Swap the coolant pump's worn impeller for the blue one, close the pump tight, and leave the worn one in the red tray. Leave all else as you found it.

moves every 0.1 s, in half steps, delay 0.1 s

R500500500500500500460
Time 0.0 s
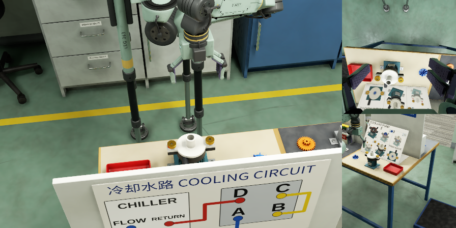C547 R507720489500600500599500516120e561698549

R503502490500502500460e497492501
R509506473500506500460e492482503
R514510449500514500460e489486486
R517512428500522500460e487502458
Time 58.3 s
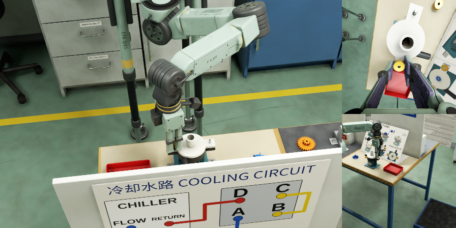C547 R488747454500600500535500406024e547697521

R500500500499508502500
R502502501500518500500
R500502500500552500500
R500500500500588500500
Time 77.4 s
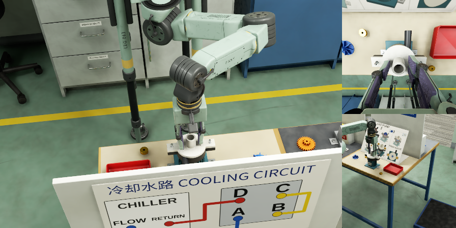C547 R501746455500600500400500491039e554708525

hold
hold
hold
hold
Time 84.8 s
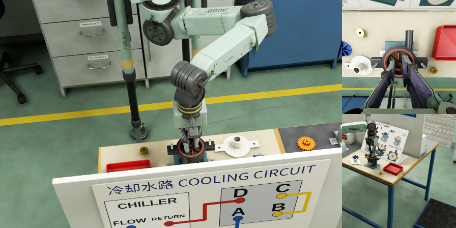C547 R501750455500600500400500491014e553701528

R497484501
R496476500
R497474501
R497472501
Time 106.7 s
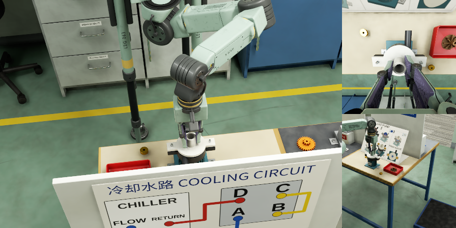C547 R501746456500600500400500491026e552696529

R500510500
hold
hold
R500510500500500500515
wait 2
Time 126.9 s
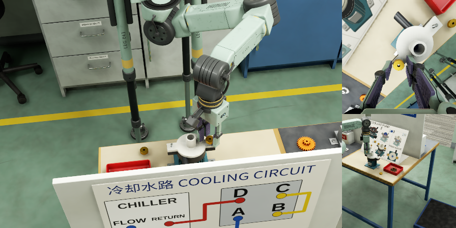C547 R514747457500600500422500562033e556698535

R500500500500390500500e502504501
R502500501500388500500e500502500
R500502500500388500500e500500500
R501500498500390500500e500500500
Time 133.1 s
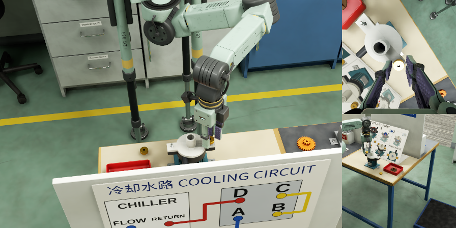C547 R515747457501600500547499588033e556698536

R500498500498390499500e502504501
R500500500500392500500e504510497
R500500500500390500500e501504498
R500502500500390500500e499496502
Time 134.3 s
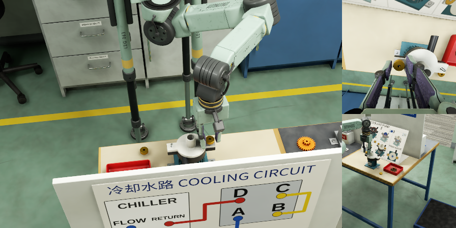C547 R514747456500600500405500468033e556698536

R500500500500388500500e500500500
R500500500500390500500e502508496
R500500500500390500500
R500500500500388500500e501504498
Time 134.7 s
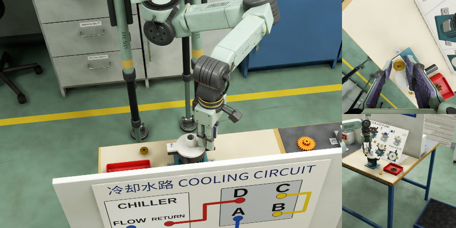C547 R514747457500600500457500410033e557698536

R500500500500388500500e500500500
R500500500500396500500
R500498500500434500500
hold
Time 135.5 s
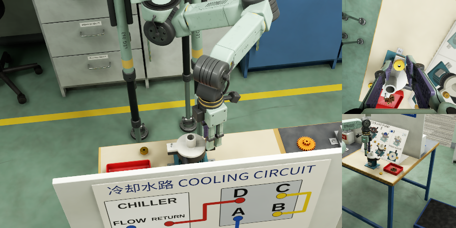C547 R514747457500600500543500410033e556696537

R500502500500506500500
R500502500500518500500
R500502500500554500500
R500502500500588500500
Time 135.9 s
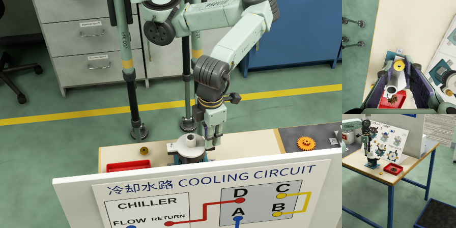C547 R514747457500600500534500406025e556696536

R500502500500606500500
R500502500500612500500
R500502500500612500500e510542485
R500500500500612500500
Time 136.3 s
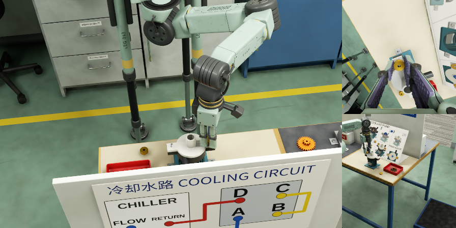C547 R514747457500600500461500408024e558702534

R500500500500612500500e504526491
R500500500500610500500e500500500
R500500500500612500500
R500502500500612500500e500498500
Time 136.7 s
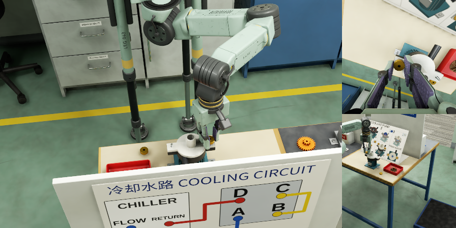C547 R515747456500600500407500463024e558707533

R500502500500612500500e499496502
R500502500500608500500
R500502500500608500500e499496502
R500502500500610500500
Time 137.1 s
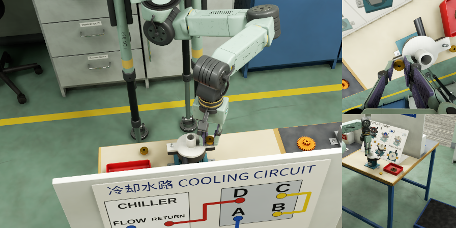C547 R514747456500600500409500542024e559708532

R500502500500610500500e501504498
R500502500500612500500e499494502
R502502501500610500500
R502502501500612500500e499496502
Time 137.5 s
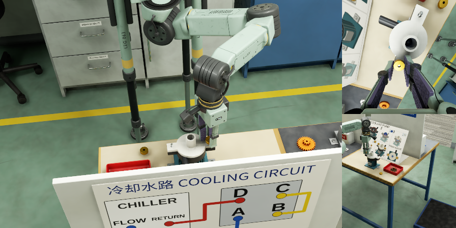C547 R514747456500600500466500594024e558707533

R502502501500610500500e499496502
R500502500500612500500
R500502500500610500500e501506498
R500502500500610500500e499496502
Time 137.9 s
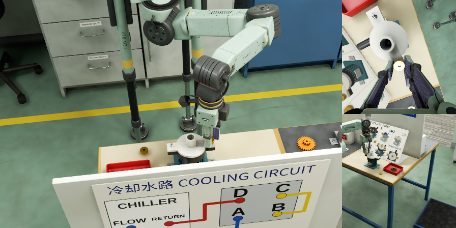C547 R514747456500600500543500590024e559707532

R502502501500612500500
R502502501500610500500e501498503
R502502501498610499500e501496503
R502502501498604499500
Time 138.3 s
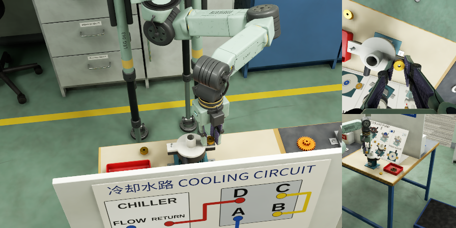C547 R514747456500600500595500533024e558707532

R502502501500568500500
R502502501500526500500
hold
R502502501500500500500
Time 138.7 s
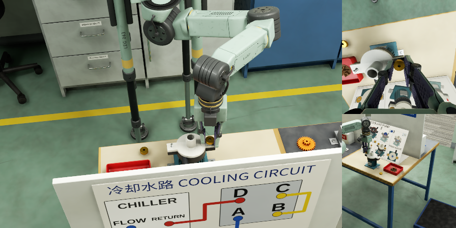C547 R514747457500600500600500493024e559709532

hold
R502502501500500500515
R500500500500498500509
R501500498500496500500
R498498499500492500500
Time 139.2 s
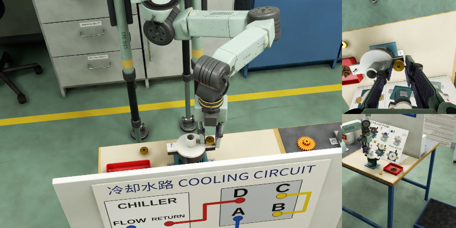C547 R515747457500600500600500493032e559709532

R500498500500482500500
R500498500500448500500
R500500500500412500500
R500500500500392500500
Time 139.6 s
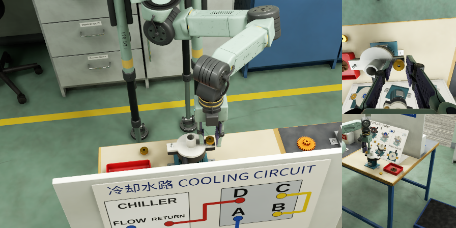C547 R514747457500600500600500510033e559708532

R499500502500388500500
R502498501500388500500e489460513
R500500500500390500500
R500500500500390500500e495482506
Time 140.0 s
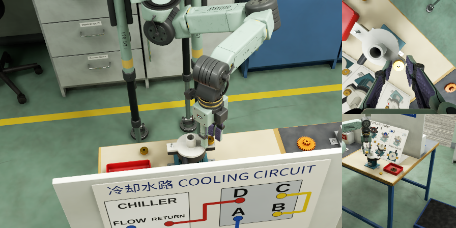C547 R514747457500600500563500578033e557701535

R500500500500388500500e499496502
R501500498500388500500e499496502
R500500500500390500500e500500500
R498500499500388500500e502502501
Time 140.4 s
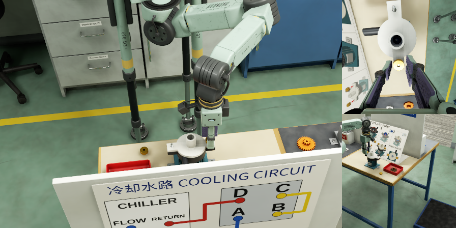C547 R515747457500600500489500599033e556698536

R500500500500392500500e504510497
R500500500500392500500
R500500500500390500500e502504501
R500498500500390500500e499498502
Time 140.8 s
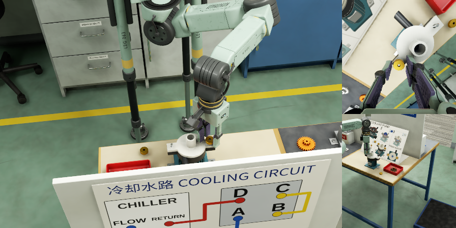C547 R514747457500600500421500562033e556698535

R500500500500388500500e502504501
R500500500500388500500e502502501
R500500500500390500500e499496502
R500500500500388500500e500500500
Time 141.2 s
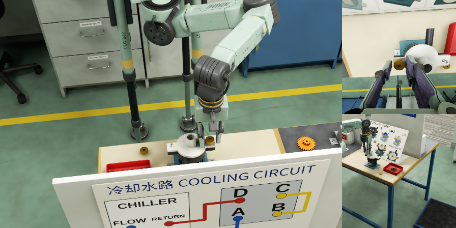C547 R514747457500600500401500487033e557699536

R500500500500388500500
R500500500500390500500e501504498
R500500500501388498500e499500497
R500502500500390500500e504512495
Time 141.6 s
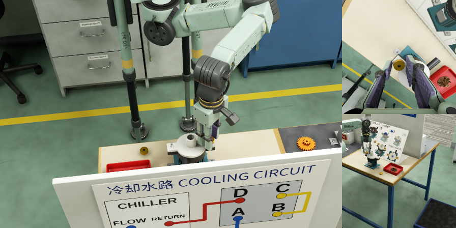C547 R515747457500600500440500420033e556698536

R500500500500390500500e500500500
R500500500500388500500e496492503
R501500498500394500500e498498499
R500500500500434500500
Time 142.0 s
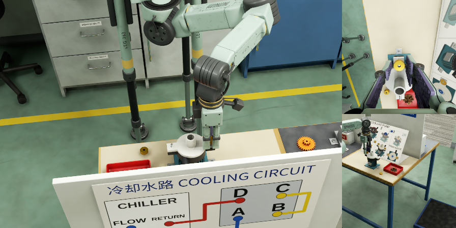C547 R514747457500600500516500401033e556698536

R500502500500474500500
hold
hold
R500500500500502500481
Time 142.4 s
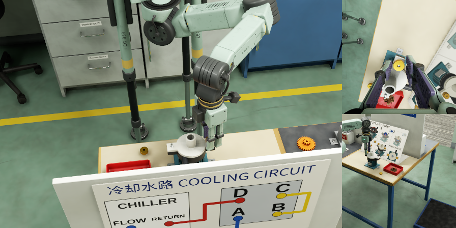C547 R514747456500600500544500410033e556698536

R500500500500504500500
R500500500500508500500
R500500500500518500500
R500500500500550500500
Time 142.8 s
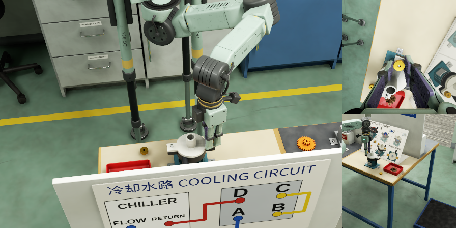C547 R514747457500600500540500408025e556698536

R500500500500586500500e510534489
R500500500500604500500
R500500500500608500500
R500500500500608500500
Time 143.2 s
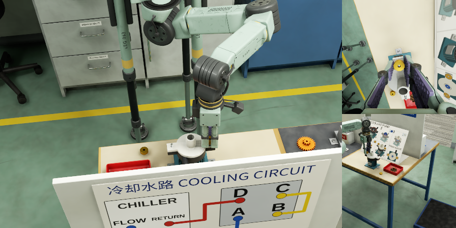C547 R514747457500600500481500402024e558704534

R500500500500608500500e503514495
R500500500500608500500e500500500
R500500500500608500500
R500500500502610501500e499496502
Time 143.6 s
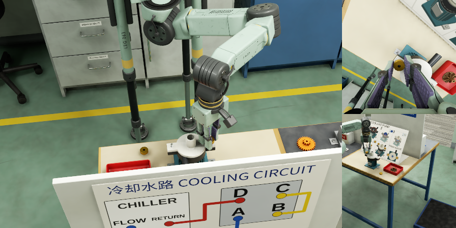C547 R515747456500600500418500443024e559707533

R500500500502610501500
R499500502500610500500
R499502502500608500500e501498503
R499502502500610500500
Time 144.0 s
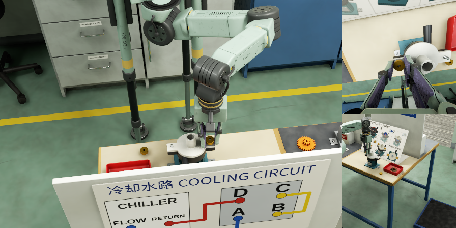C547 R514747456500600500401500517024e559708532

R500502500500610500500e500498500
R502500501500610500500e498492504
R501500503500608500500
R501500503500606500500e499496502
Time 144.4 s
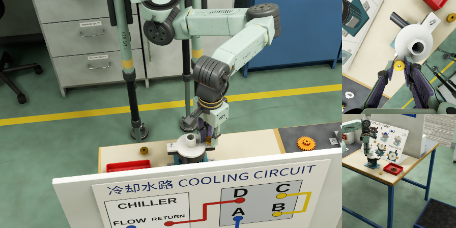C547 R514747456500600500442500581024e559707533

R499500502500608500500e499494502
R501500503500606500500
R501500503500608500500e501504498
R501500503500610500500e499494502
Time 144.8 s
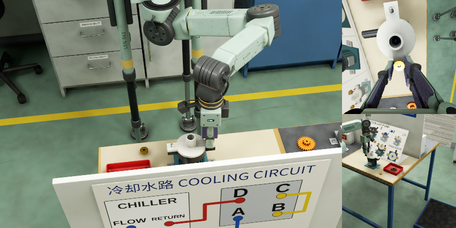C547 R514747456500600500516500599024e559707533

R502500501500608500500
R502500501500608500500e499496502
R500500500500604500500
R500500500500588500500e501504498
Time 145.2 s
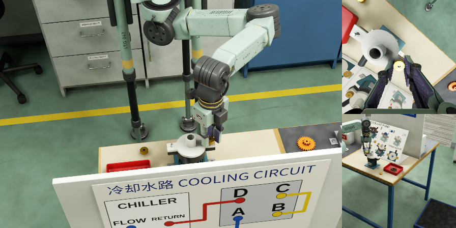C547 R514747456500600500580500560024e559707533

R500500500500568500500
R500500500498560499500e500500500
R500500500498554499500e498484508
R501500498500534500500
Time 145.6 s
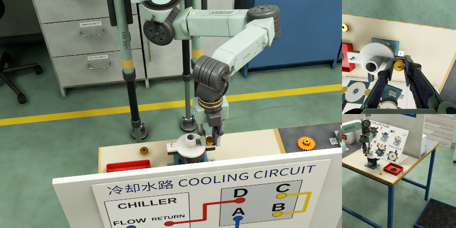C547 R514747457500600500599500517024e559708532

hold
R500500500500504500500
hold
R500500500500510500500
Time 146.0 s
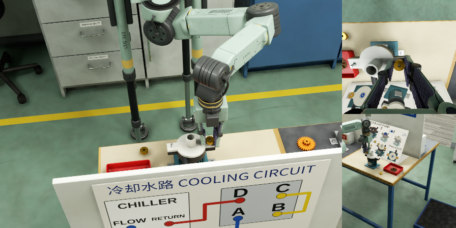C547 R514747456500600500600500507024e558706533

R500500500500546500500
R500500500500578500500
R500500500500562500500
R500500500500526500500
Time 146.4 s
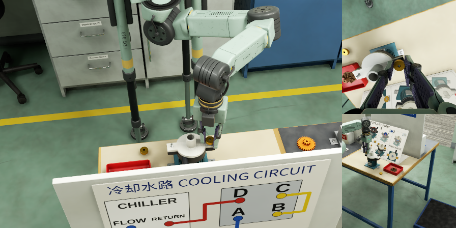C547 R514747457500600500596500473024e559709532

hold
hold
R500500500500502500516
hold
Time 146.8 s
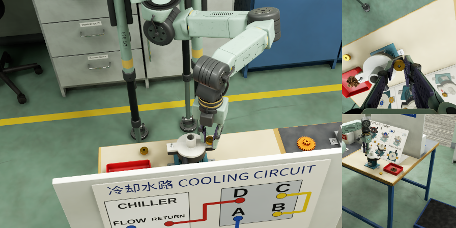C547 R514747457500600500595500468024e559709532

hold
hold
hold
hold
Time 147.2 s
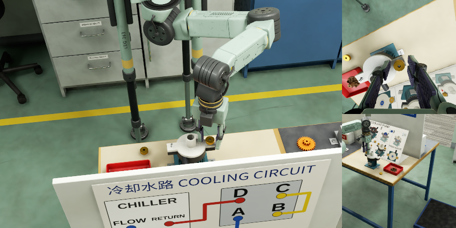C547 R514747457500600500595500468040e559709532

R500498500
R500488500
R498474499500496500500
R494460499500468500500
R486452502500434500500e484450506
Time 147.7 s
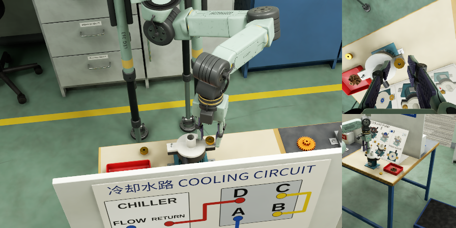C547 R514744457500600500596500470040e558708532

R468460507500410500500
R449476513500400500500
R436492518500394500500
R432498520500390500500
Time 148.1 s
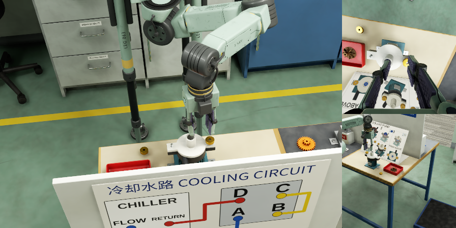C547 R506737458500600500594500533040e555698532

R430502519500388500500e479478488
R431504518500390500500e485502475
R432510516499390502500e488510470
R432516516499388502500e486504473
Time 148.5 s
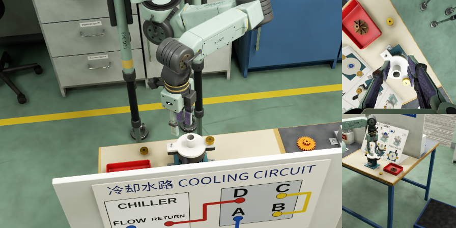C547 R492738462501600500543500590040e550693530

R434524517499388502500e485508471
R439534515502388501500e488522465
R447542512502390501500e492538461
R452548512499388502500e492532467
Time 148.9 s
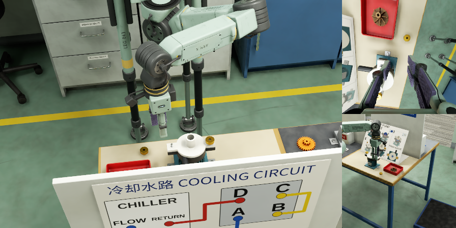C547 R479743465501600500465500594040e547695524

R457554510499390502500e493528474
R461560512500390500500e493518479
R466560510500392500500e494524477
R471556510500396500500e493514483
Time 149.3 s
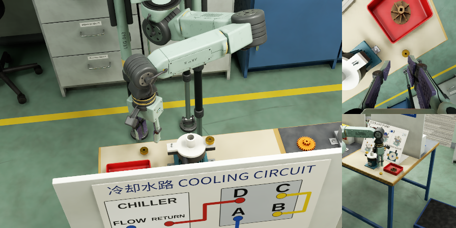C547 R470755468501600500409500541040e545701517

R477548506499422502500
R488532503499454502500
R495516502500478500500
hold
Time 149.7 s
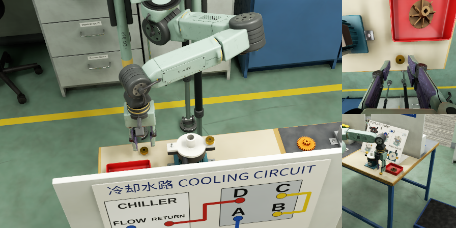C547 R466764469500600500400500493040e544702515

hold
hold
R498514499
R496526500500498500500
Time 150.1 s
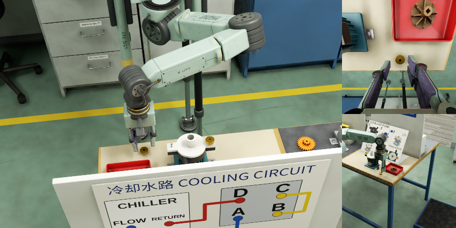C547 R466764469500600500400500492040e544702515

R496532500
R497530501
R497522501
R498514499
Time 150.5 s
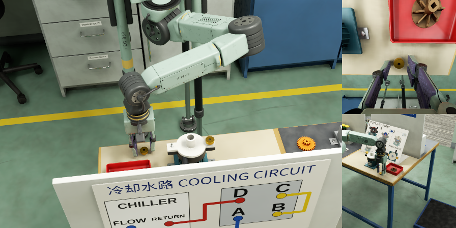C547 R465770469500600501400500491040e543704513

R498508499
hold
R500500500
hold
R500500500499500502474
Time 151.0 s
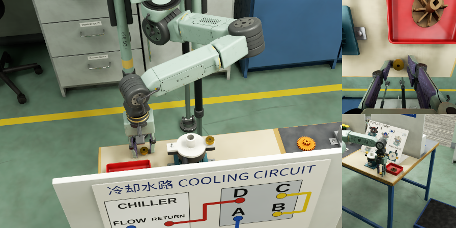C547 R465772469500600500400500491040e543705513

R500500500
R500500500500500500500
hold
hold
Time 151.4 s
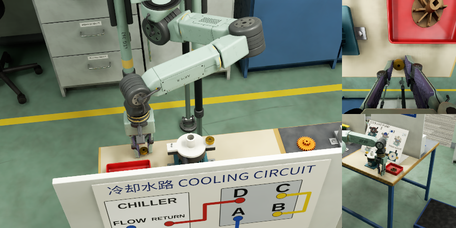C547 R465772469500600500400500491025e544705513

hold
hold
hold
R500496500500498500500
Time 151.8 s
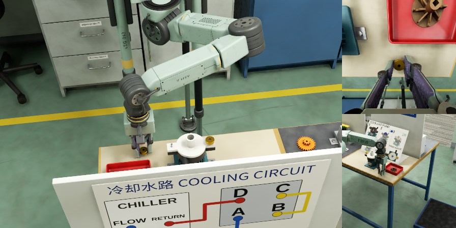C547 R465772469500600500400500491024e544705513

R500480500500488500500
R501460498500474500500e502500501
R508432493500442500500e502492505
R518416486500414500500e502484510
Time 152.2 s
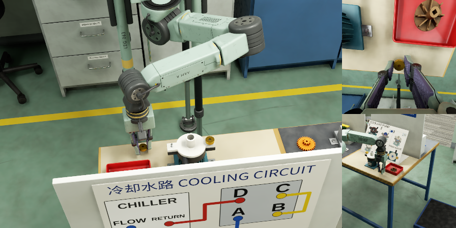C547 R465766469500600500403500478024e544704513

R528406480500400500500e499472515
R536412475500398500500e498464521
R546422469501400498500e501476516
R552436466501408498500e501478516
